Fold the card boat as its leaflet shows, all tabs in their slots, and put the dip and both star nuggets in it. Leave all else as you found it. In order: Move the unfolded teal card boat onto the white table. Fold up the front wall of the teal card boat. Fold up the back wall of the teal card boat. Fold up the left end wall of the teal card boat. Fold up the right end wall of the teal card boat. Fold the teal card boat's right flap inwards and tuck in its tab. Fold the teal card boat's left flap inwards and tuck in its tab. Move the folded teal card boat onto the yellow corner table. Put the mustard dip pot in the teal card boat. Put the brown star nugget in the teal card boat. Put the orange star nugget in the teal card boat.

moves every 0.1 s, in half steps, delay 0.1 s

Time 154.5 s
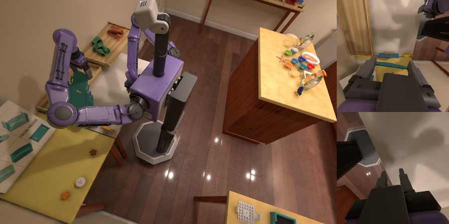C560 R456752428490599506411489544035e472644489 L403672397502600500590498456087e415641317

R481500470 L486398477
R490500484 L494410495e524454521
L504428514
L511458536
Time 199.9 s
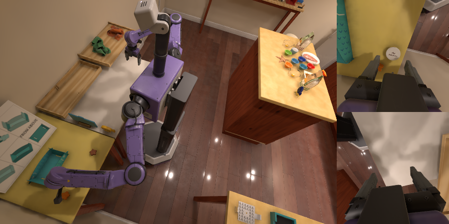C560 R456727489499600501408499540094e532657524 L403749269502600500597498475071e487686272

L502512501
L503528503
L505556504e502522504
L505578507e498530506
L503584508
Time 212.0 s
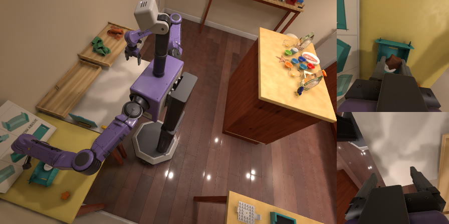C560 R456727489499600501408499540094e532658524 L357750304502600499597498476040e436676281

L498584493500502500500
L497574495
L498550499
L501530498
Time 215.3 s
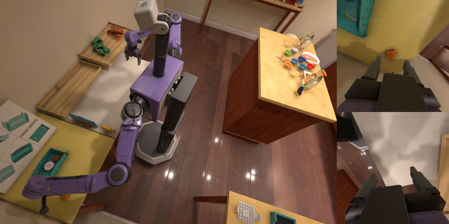C560 R456727489499600501408499540094e532658524 L387749255502600494600498506062e469686271

hold
L498512496503500500500
L496526489506498500500
L496552483510496501500
L497572479510494501500
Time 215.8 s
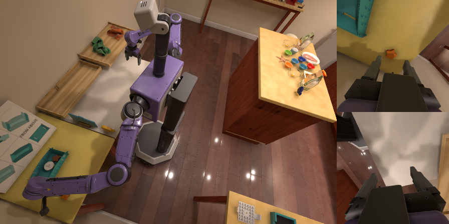C560 R456727489499600501408499540094e532658524 L387750255503600495600498507062e468686271

L497580482509494502500
L496572486
L497554492
L498534496502500501500e489510504
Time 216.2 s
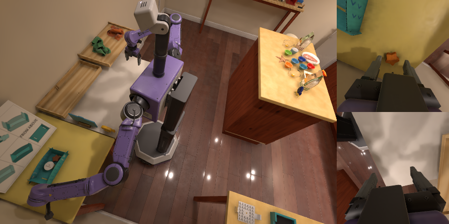C560 R456727489499600501408499540094e532658524 L386763252502600500599498510062e465687272

Le497510503
hold
hold
hold
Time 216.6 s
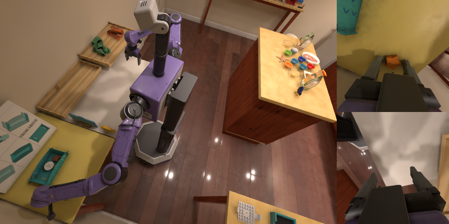C560 R456727489499600501408499540094e532657524 L386767251502600501600498510062e464688272

hold
L499500502500500500471
hold
hold
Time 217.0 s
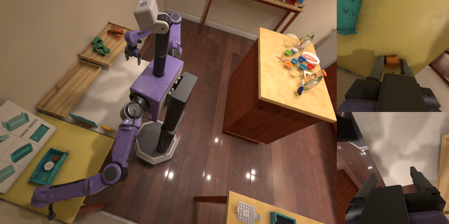C560 R456727489499600501408499540094e532657524 L386767251502600501600498510041e464688272

hold
L500494500
L497482503500500500492
L492460506
L486432509
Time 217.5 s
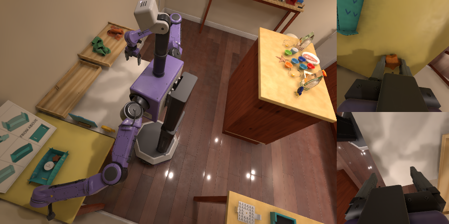C560 R456727489499600501408499540094e532657524 L385765252502600501600498510041e464688272

L473414516500504500500
L455412530498508499500
L435428547498514499500
L418454563498522499500
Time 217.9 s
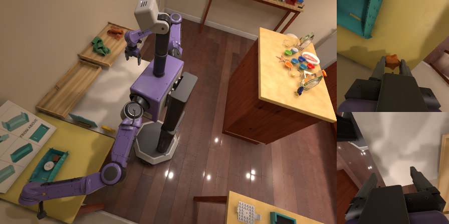C560 R456727489499600501408499540094e532657524 L380752255502600501600498507041e463686272

L404476573500528500500
L396490579502532501500
L397496575502534501500
L401498570500532500500
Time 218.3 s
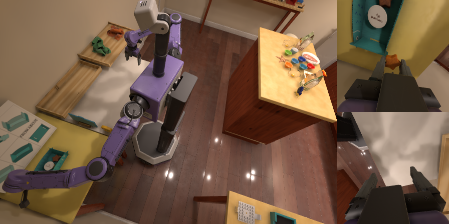C560 R456727489499600501408499540094e532657524 L365748267503600500600498491041e449680275

L417498558499526502500
L439498545499520502500
L462500528
hold
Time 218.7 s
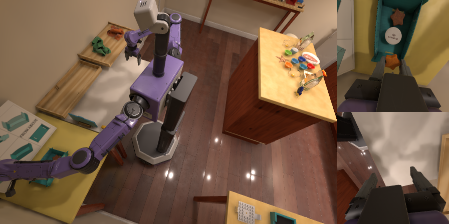C560 R455727489499600501408499540094e532657524 L352748276503600500597497477041e434675282

hold
L499500502
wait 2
L500514500
L500532500
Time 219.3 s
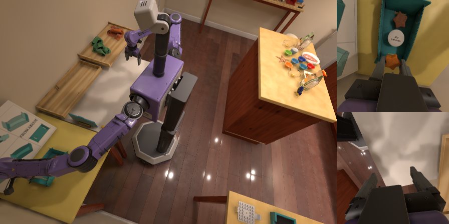C560 R456727489499600501408499540094e532657524 L350748277502600500597498476041e432674284

L500560503
L499582504
L498586506
L498574506
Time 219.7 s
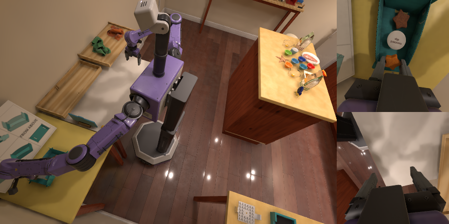C560 R456727489499600501408499540094e532657524 L350756278503600500597497476041e429675286

L499550504
L502528501
hold
hold
